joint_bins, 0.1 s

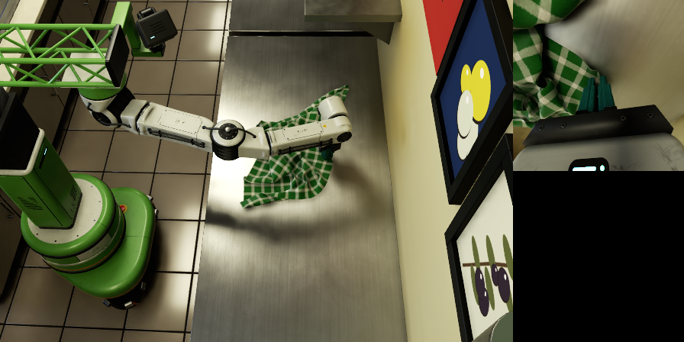R joints 22 85 -88 39 -95 89 -102, 989 21 913, -1 -1 -100, 87 49 -2, 8. Torso joints 385. Camera 871 -966 2339, -7 54 -84, 100 6 -5

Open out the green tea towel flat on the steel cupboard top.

129 128 128 129 128 128 129 9 128
